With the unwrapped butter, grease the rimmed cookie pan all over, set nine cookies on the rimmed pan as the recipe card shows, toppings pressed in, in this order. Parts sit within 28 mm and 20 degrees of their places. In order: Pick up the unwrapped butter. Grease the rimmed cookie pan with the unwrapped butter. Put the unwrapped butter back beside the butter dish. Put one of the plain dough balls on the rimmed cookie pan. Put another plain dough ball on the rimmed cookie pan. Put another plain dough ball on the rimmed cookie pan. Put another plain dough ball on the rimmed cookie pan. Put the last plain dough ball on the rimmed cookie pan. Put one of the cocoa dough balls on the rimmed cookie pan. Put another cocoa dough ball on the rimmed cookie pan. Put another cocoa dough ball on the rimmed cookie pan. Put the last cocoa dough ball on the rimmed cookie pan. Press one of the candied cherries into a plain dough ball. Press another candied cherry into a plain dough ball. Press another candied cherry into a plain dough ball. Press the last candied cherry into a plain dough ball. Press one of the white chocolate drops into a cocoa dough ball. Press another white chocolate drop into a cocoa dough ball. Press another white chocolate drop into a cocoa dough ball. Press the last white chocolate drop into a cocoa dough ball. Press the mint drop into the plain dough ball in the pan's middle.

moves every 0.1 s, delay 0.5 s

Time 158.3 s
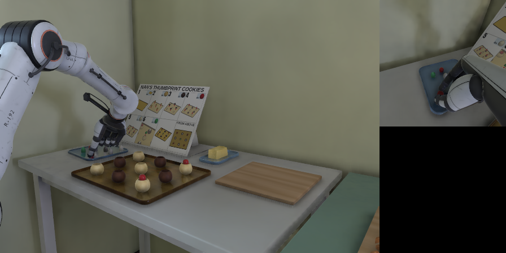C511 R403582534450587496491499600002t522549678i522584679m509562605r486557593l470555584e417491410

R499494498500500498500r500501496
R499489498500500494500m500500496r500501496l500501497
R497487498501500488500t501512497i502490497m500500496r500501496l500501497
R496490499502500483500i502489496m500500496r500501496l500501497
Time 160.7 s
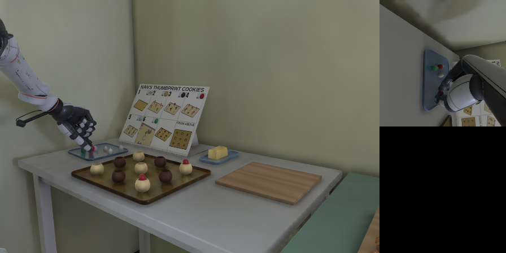C511 R400577534559580505491500600001t522551677i523582678m509564589r486561579l469559573e392486403

R500509498500500496500
R501507498t502509497i501492497
R501503499t500503499i500497499
R501502499t500499500i500501500
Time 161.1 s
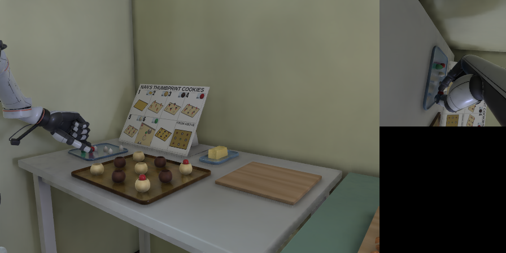C511 R399578534579561507491500600001t522551677i523582678m509564589r486561579l469559573e385490408

Rt500499500i500501500
Rt500499500i500502500
Rt501498500i500503500
Rt500494499i499507500m500499502r500499502l500499502
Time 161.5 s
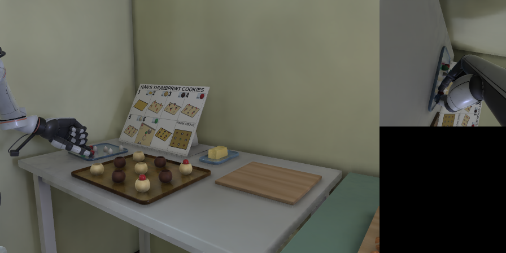C511 R399582534583555508491500600001t522551677i523582678m509564589r486561579l469559573e383493411

Rt501490499i499513500m500501505l500500504
Rt500490500i498514501m500499506r500497508l500498504
Rt501493500i499511501m499499511r500498505l501498508
R501498499t501496500i499506501r500496506
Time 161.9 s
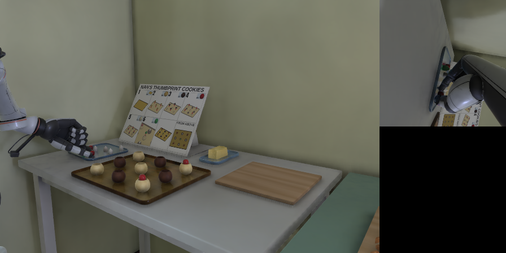C511 R399583534584554508491500600004t521548677i523582678m509564589r486561579l469559573e383493411

R501494498t501501500i500498500m500499509r500499508l501498507
R501486498t501506500i501495499m500500504r500500506l501499503
R501478499t500511499i501490498m500500499r500502500l501500499
R501472499t499500500i500498500m500500501r500500501l501500501
